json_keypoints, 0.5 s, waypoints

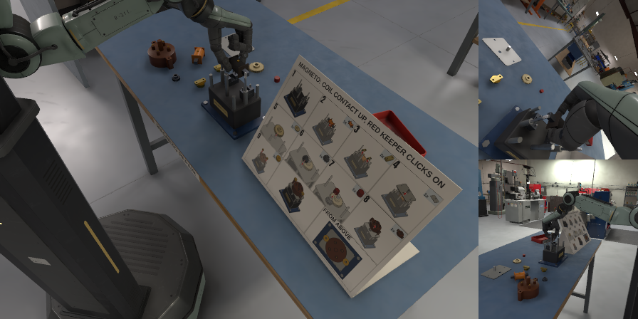R 330 -387 162, -19 -20 -96, 71 -71 1, 13, tips 19 34 148, 21 78 150, 8 54 76, -14 52 68. Base. Camera -461 -545 738, 63 12 -77, 17 -99 -2
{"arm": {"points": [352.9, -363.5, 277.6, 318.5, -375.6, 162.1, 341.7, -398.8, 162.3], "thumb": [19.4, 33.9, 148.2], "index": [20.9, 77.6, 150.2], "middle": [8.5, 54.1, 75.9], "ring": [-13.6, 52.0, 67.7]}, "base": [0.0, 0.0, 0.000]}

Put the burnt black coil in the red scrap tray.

{"arm": {"points": [358.2, -413.6, 373.8, 319.7, -426.5, 260.4, 329.6, -443.9, 260.8], "thumb": [23.4, 60.0, 140.2], "index": [25.5, 49.5, 140.2], "middle": [8.5, 54.1, 75.8], "ring": [-13.6, 52.1, 67.7]}, "base": [-0.1, 0.0, 0.000]}
